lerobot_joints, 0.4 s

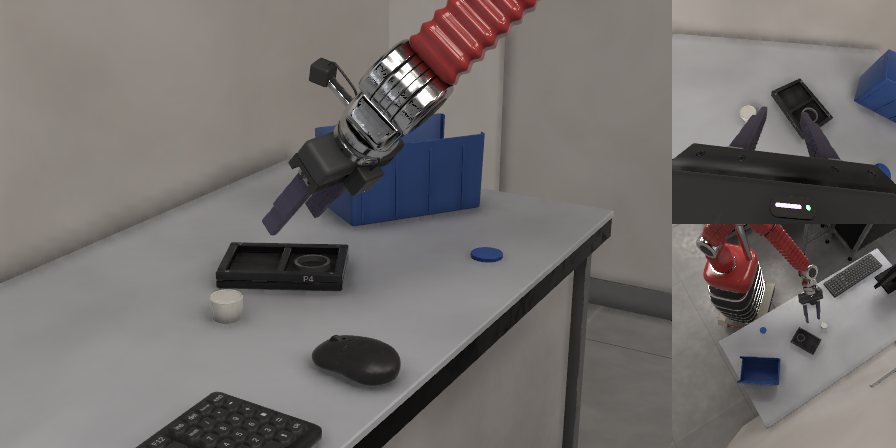R joints -80 36 98 -70 37 -77, 293 664 128, 63 33 -70, 52 -85 6, 62. Camera -958 897 570, 92 -21 -34, -23 -97 -1
{"j1.pos": -80.0, "j2.pos": 35.7, "j3.pos": 98.2, "j4.pos": -70.1, "j5.pos": 36.8, "j6.pos": -77.2, "grip.pos": 49}

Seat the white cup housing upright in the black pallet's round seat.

{"j1.pos": -78.6, "j2.pos": 43.7, "j3.pos": 88.9, "j4.pos": -64.5, "j5.pos": 27.1, "j6.pos": -89.4, "grip.pos": 49}
